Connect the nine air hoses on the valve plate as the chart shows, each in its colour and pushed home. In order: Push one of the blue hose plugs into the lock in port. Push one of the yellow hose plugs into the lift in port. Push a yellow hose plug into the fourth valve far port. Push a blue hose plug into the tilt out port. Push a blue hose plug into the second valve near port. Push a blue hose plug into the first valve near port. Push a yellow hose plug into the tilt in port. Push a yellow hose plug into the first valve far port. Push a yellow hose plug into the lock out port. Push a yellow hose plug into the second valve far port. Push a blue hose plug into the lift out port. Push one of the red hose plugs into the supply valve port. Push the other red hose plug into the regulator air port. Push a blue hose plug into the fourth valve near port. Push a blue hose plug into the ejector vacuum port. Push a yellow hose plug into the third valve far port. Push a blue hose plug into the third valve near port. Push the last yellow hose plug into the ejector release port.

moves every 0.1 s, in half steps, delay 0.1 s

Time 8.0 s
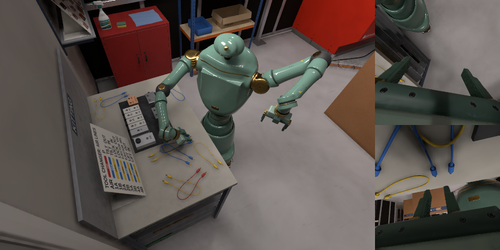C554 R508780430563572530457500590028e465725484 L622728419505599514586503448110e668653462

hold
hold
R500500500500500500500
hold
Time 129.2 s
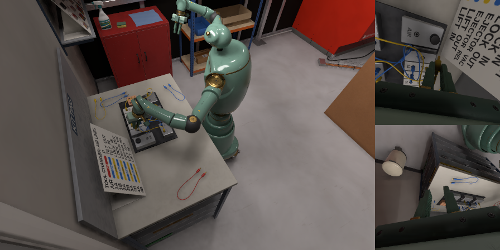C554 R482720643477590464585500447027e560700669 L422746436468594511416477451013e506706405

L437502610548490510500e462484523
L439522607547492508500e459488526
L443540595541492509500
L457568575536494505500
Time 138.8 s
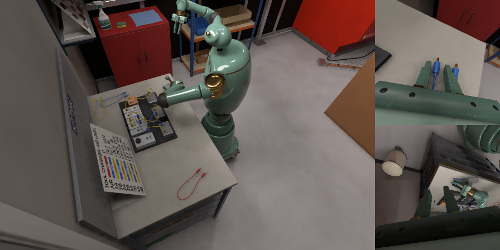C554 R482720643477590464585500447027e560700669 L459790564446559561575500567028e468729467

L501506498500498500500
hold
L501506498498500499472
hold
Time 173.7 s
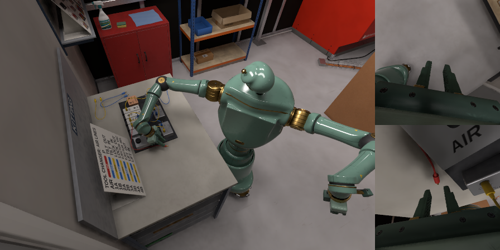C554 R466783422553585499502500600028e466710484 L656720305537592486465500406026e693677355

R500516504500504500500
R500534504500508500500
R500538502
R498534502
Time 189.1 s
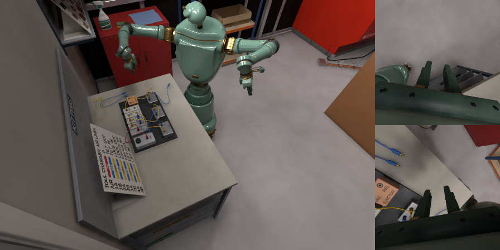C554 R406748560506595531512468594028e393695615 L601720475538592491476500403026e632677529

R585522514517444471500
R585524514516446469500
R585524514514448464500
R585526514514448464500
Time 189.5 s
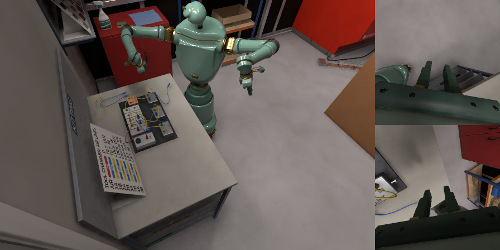C554 R426753563510588547462460583028e395695604 L601720475538592491476500403026e632677529

R583530515513450462500
R583534513513450460500
R583536513512452458500
R581542513512456458500
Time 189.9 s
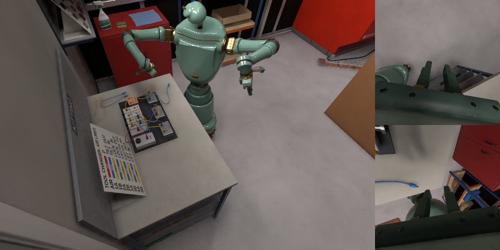C554 R441759566513580558429466562028e397698595 L601720475538592491476500403026e632677529

R579550512512458458500
R577558512510460457500
R566566509509468463500
R552570508505476470500
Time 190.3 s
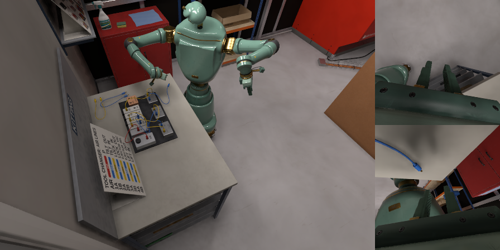C554 R457769569515570570407486534028e403707582 L601720475538592491476500403026e632677529

R532560505503486480500
R516544504
R504524501
hold
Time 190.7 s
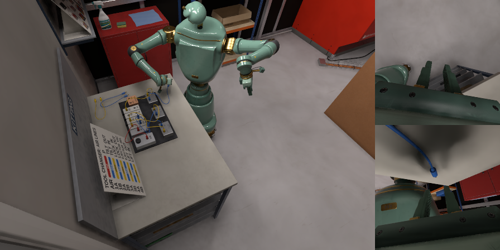C554 R465781570516565574402500522028e407717576 L601720475538592491476500403026e632677529

hold
R502500500
R502502500
R499516498
R497532495
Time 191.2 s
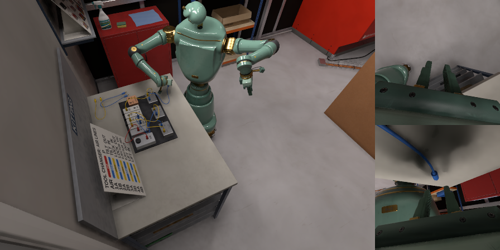C554 R465783570517566573403500522028e408718575 L601720475538592491476500403026e632677529

R499538498500502500500
R500534500
R500524500
R500514500
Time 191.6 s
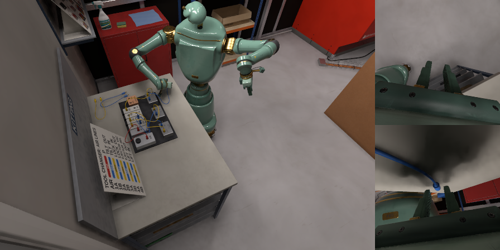C554 R465790569517566573403500523028e409722575 L601720475538592491476500403026e632677529

hold
hold
R500500502500500500472
hold
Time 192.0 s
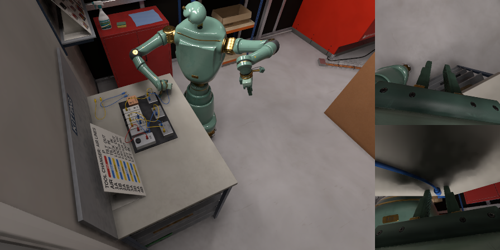C554 R465791569517566573403500523028e409722575 L601720475538592491476500403026e632677529

hold
hold
hold
hold
R500478500
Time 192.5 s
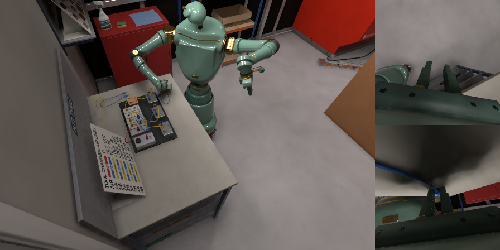C554 R465791569517566574403500523013e409722575 L601720475538592491476500403026e632677529

R500454500498500500500
R500422502494500501500
R500398502487500501500
R497384497477498501500
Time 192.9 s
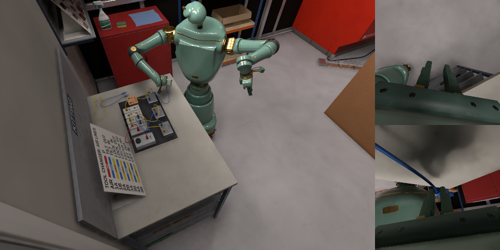C554 R464780569517568571403500523013e407717576 L601720475538592491476500403026e632677529

R492384492470498503500
R482388481466500504500
R471394467462500504500
R458406451460498505500
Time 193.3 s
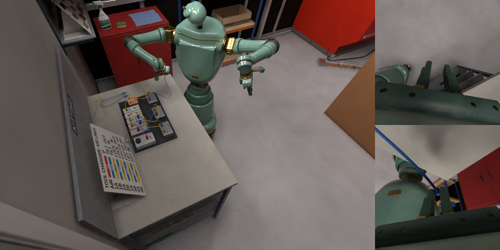C554 R461754564515585551403504522013e401699587 L601720475538592491476500403026e632677529

R447422436457498507500
R436442421455498506500
R428460413453498508500
R423476408451498509500
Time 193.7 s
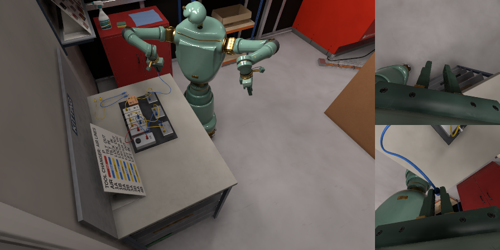C554 R448741549511597522402507519013e399691595 L601720475538592491476500403026e632677529

R423484406451498509500
R422490404451498509500
R420492403448498511500
R420494403448500511500
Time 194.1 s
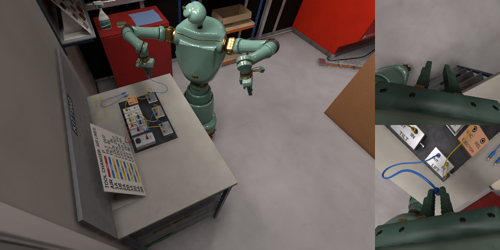C554 R432739529505599487401507515013e397692600 L601720475538592491476500403026e632677529

R419498405450500511500e491518521
R421512406452500511500e492528515
R425530409454498512500e492538508
R432558421457498510500
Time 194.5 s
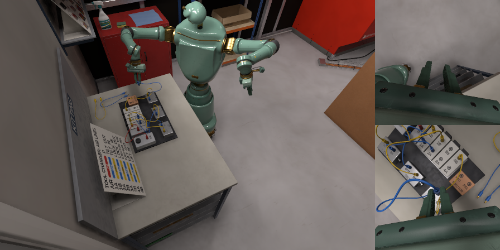C554 R418740512499591459401505513013e395696603 L601721475538592491476500403026e632677529

R444578433459500509500
R459594454465500508500
R474596469472500508500
R487588485480500506500
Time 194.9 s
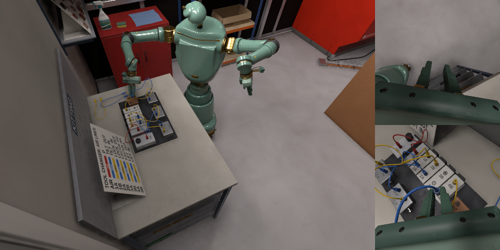C554 R408756499494578437401501511013e394706604 L601720475538592491476500403026e632677529

R495574495489500502500
R498554500
R500534500
R500516500
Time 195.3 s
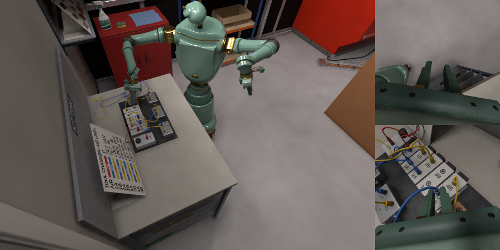C554 R406770498493573432401501511013e394715604 L601720475538592491476500403026e632677529

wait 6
R500498502
hold
hold
hold
R504512501498500501500
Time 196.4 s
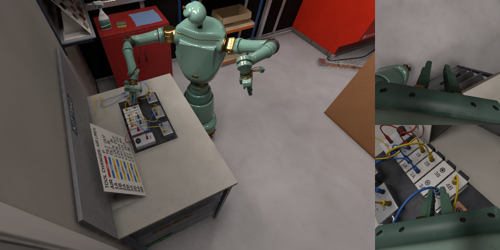C554 R406771498493573432401501511013e394715604 L601720475538592491476500403026e632677529

R506522501
R506520501498500501500
R502512500
R502512500
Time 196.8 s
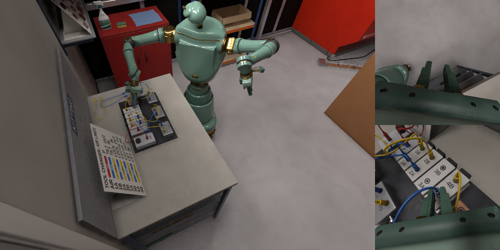C554 R407775498493572431401500511013e394717604 L601720475538592491476500403026e632677529

R500512502
R500508502
R500504500
hold
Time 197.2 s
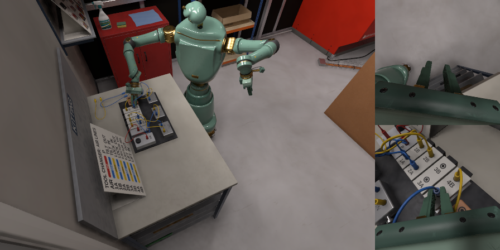C554 R407777498493572431401500510013e394718604 L601720475538592491476500403026e632677529

hold
R500510500
R500518500
R500524500
R500524500
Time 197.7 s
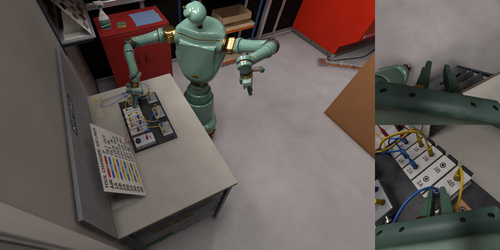C554 R407778498493572431401500510013e394718604 L601720475538592491476500403026e632677529

R500524500
R500516500
R500510500
R500504500
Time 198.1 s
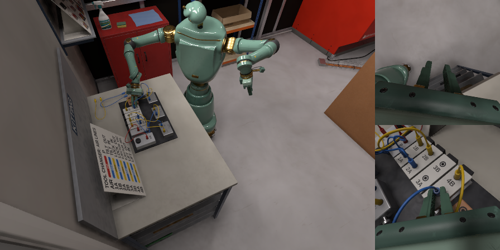C554 R407779498493571430401500510013e394719604 L601720475538592491476500403026e632677529

hold
hold
hold
R500500500
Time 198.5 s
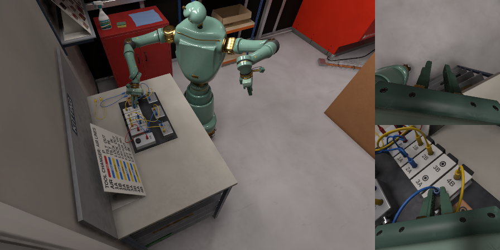C554 R407779498493572431401500511013e394719604 L601720475538592491476500403026e632677529

R500498500500500500515
R500498500500500500513
hold
hold
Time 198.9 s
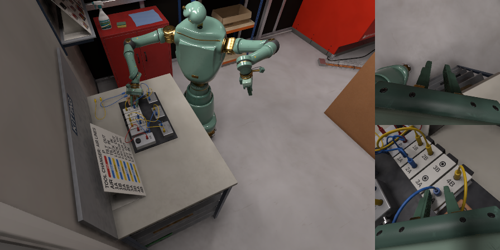C554 R407779498493572431401500511026e394719604 L601720475538592491476500403026e632677529

hold
hold
R503482515
R503464530
R502436544
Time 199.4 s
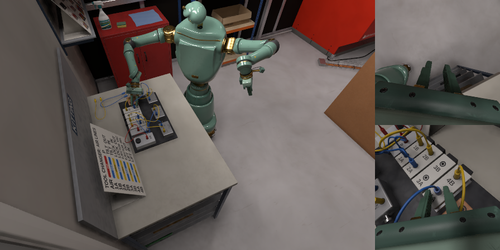C554 R408777500493572431401500511026e394718605 L601721475538592491476500403026e632677529

R502414546502500499506
R497398538510508492500
R489396530518516484500
R475408535525520479497
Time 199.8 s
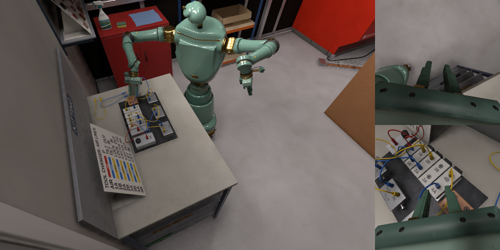C554 R406756509492577436402504517032e392709614 L601720475538592491476500403026e632677529

R461422553528524476500
R447454570533528475500
R437484576534532477500
R435518575534534479500
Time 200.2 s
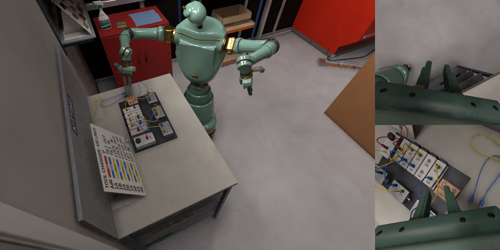C554 R396746521495589455409514538028e392704618 L601720475538592491476500403026e632677529

R440542570535536481500
R449566562537536484500
R458582550536536486500
R469596536533536489500e501512469
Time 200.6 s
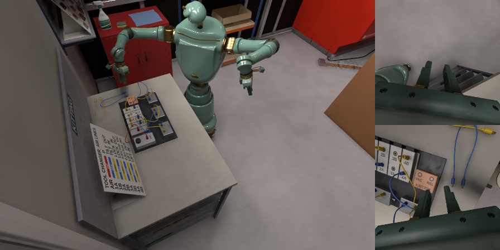C554 R386756533498597476421513560028e392705619 L601720475538592491476500403026e632677529

R478602524530534493500e503514460
R486598515526528496500
R494588509519520496500
R497566505511512498500
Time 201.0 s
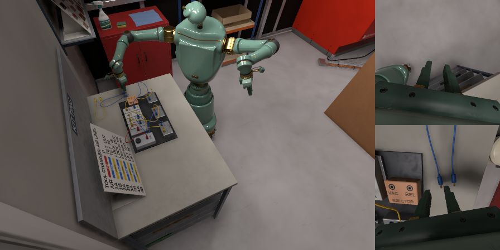C554 R382779538500600499438501579028e393710609 L601720475538592491476500403026e632677529

R500542502
R501520502
hold
R500498500
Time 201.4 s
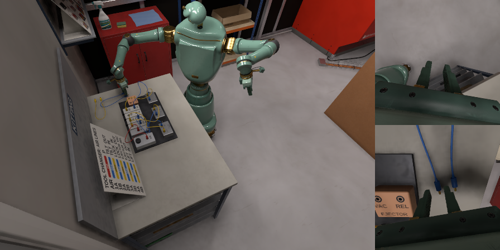C554 R382784538500600500440500580028e393712608 L601720475538592491476500403026e632677529

hold
R500502500
R500518502500498502500
R500534502500496502500
R500538500500496500500
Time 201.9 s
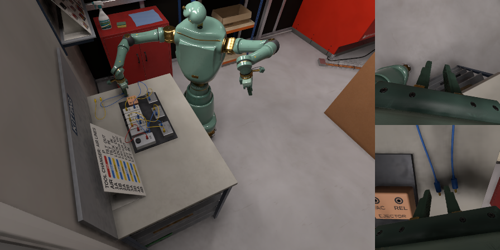C554 R381787538499600500439500579028e393712608 L601720475538592491476500403026e632677529

R500532500
R500522502
R500514502
hold
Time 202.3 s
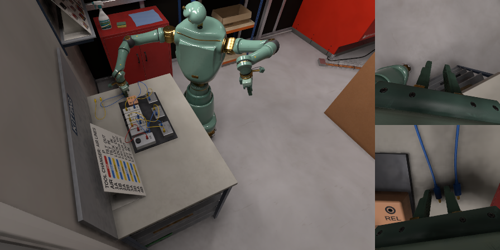C554 R381793538500600500438500578028e393715606 L601720475538592491476500403026e632677529

R502502500
hold
R500500500500500500471
hold
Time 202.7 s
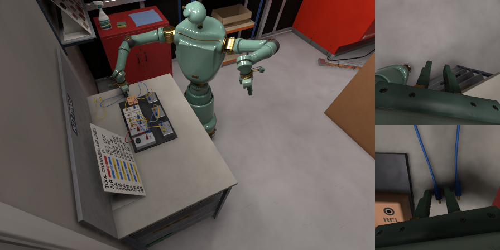C554 R381794538500600500438500578014e393715606 L601720475538592491476500403026e632677529

hold
hold
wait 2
R501482502
R501458502
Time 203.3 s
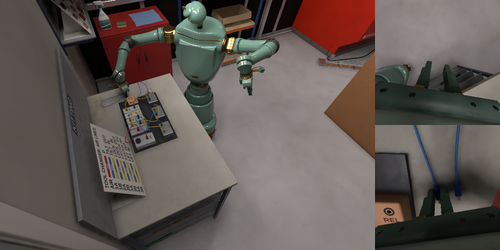C554 R382793538500600500438500578013e393715606 L601720475538592491476500403026e632677529

R501428504
R503404507500502500500
R507392512500506500500
R507388516500508500500
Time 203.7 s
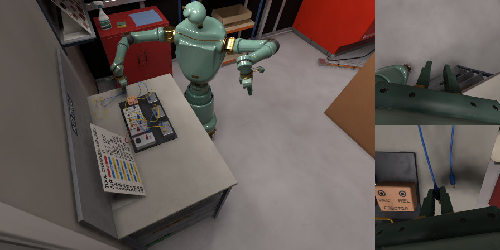C554 R382777539499600499439500579013e393710610 L601720475538592491476500403026e632677529

R508388518502512499500
R508386518502516499500
R509386516502520499500
R507386516500522498500
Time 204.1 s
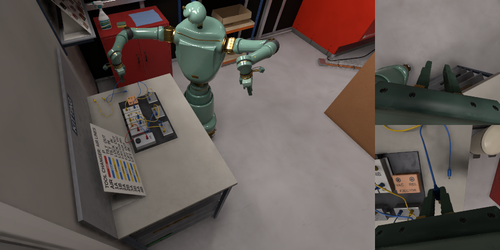C554 R383754542499600499447500585013e392703614 L601720475538592491476500403026e632677529

R507388516500524498500
R507388516500528500500
R507388514502530500500
R507388514502530499500
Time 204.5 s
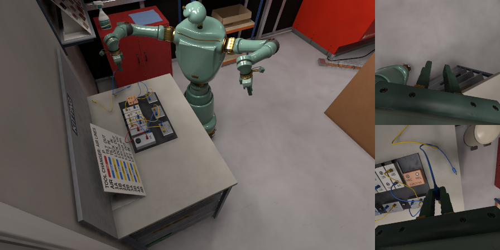C554 R384731545500600499464501593013e393695616 L601720475538592491476500403026e632677529

R506388512502532499500e521430490
R506390512500534500500e527418492
R506388512500534500500e532420495
R507390514500534500500
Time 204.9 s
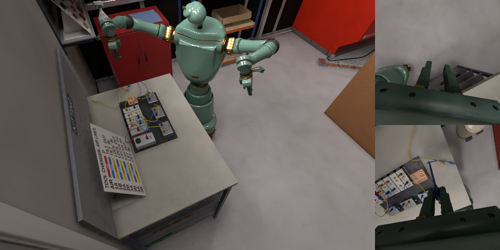C554 R385705548500600500489500599013e399678614 L601720475538592491476500403026e632677529

R509392514500534500500
R516404518502534500500
R540450530502534500500
R562508541500534500500
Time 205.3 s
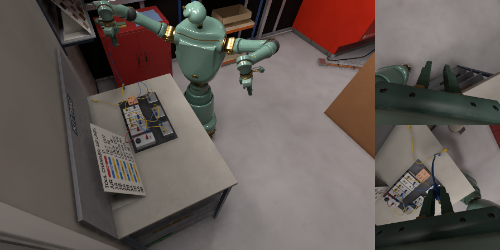C554 R388687551500600500512500599013e405667613 L601720475538592491476500403026e632677529

R563560539500532500500
R550588530500530498500
R546600523503530497500
R546600521500528498500
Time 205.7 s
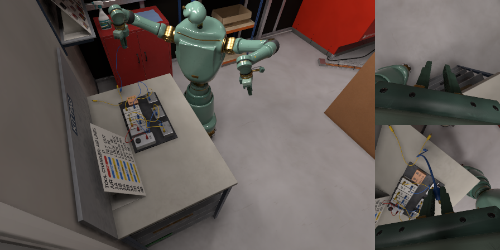C554 R400700558499600500534501594013e399676622 L601720475538592491476500403026e632677529

R546600523500526500500
R544602523500524498500
R542604522500520498500
R543604520499518498500
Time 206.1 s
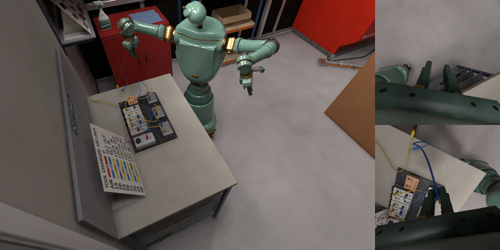C554 R410724563499600501552500586013e393695628 L601720475538592491476500403026e632677529

R543604520498514500500
R541604520500510500500
R539606519500506500500
R537606517
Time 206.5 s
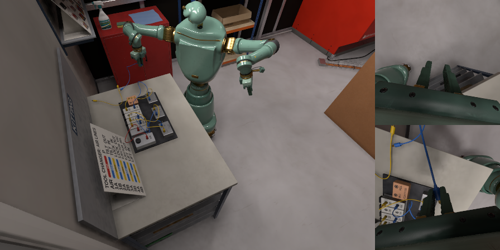C554 R419745567499600501558500581013e392703632 L601720475538592491476500403026e632677529

R535606516
R535606518
R537608519
R535606516
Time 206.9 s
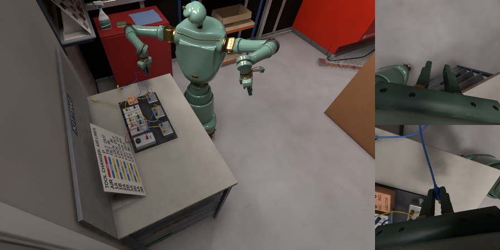C554 R426768570499600501559500581013e392708634 L601720475538592491476500403026e632677529

R534604514
R531598516e497514479
R526578512
R515554508
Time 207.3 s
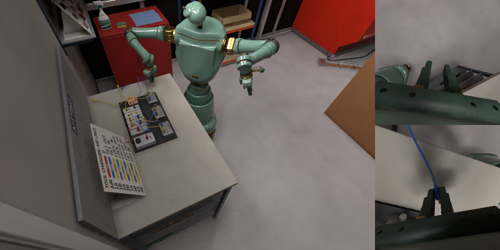C554 R432786573499600501559500581013e392711630 L601721475538592491476500403026e632677529

R507534504
R503520503
R502510500
R500506500500500500514
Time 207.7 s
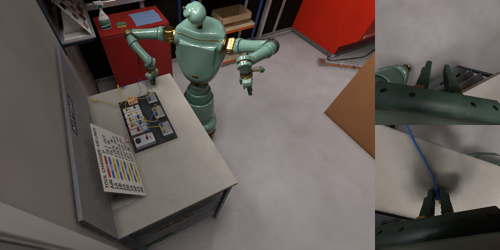C554 R434793574500600500558500581013e392713628 L601720475538592491476500403026e632677529

R500502500500500500504
R500500502499500498500
R500500502491500488500
R500498502483500477500
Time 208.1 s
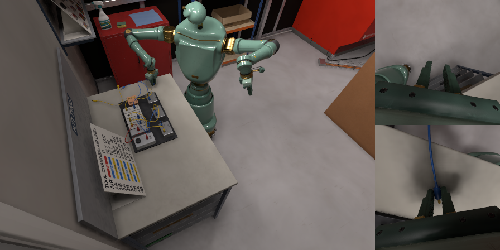C554 R434793574503600498558500581017e392713630 L601721475538592491476500403026e632677529

R500496502473500465500
R500494502469500456500
R500494502466500453500
R500494500464498451500
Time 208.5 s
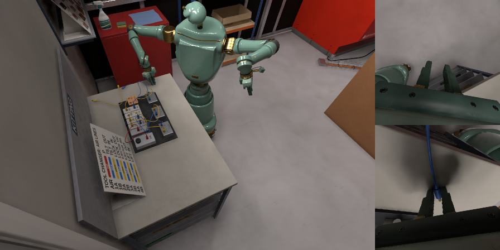C554 R434792574528594481559499581017e395713645 L601720475538592491476500403026e632677529

R500494498462500450500
R501494496463500454500
R499494498471502465500
R499496498481502477500
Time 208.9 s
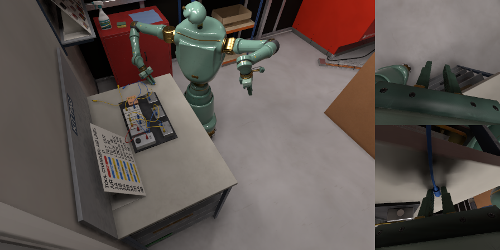C554 R434791574557571459558500581017e400713657 L601720475538592491476500403026e632677529

R500498498491500488500
hold
R500498500
hold
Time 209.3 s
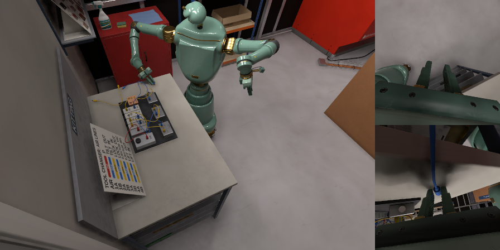C554 R434791573561566456559500581017e400713657 L601720475538592491476500403026e632677529

hold
R498502501
R497506503498500500484
R497506503
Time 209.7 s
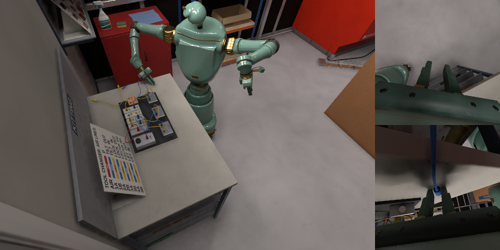C554 R433791574561566456559500581013e400713657 L601720475538592491476500403026e632677529

hold
hold
hold
hold
